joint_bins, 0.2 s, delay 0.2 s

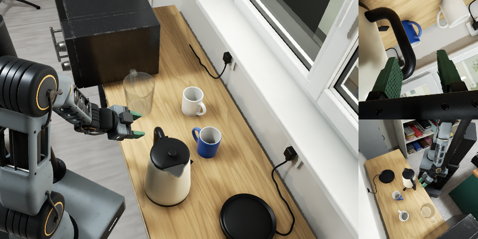R joints -100 15 140 68 -39 -7, 102 404 182, 48 63 -61, -60 74 30, 52. Torso joints 530. Camera 452 -179 1053, -21 60 -77, 90 42 7

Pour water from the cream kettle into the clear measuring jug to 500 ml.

132 142 127 115 116 126 136 128
